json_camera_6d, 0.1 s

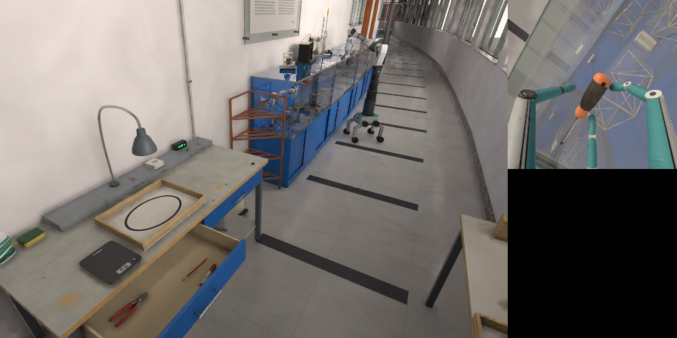R 1549 -1961 4684, 0 87 49, -93 -18 32, 78, tips 0 -45 199, 39 22 199, -40 23 199. Base. Camera 1778, 1 -87 -49
{"arm": {"position": [1.549, -1.961, 4.684], "rotation": [-0.373, 0.449, -0.812, -0.928, -0.184, 0.325], "gripper": 0.078, "thumb": [0.000, -0.045, 0.199], "index": [0.039, 0.022, 0.199], "middle": [-0.040, 0.023, 0.199]}, "base": [0.000, 0.000, 0.000]}

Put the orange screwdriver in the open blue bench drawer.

{"arm": {"position": [1.549, -1.957, 4.686], "rotation": [-0.371, 0.450, -0.812, -0.928, -0.183, 0.323], "gripper": 0.079, "thumb": [0.000, -0.046, 0.199], "index": [0.040, 0.022, 0.199], "middle": [-0.040, 0.023, 0.199]}, "base": [0.000, 0.000, 0.000]}
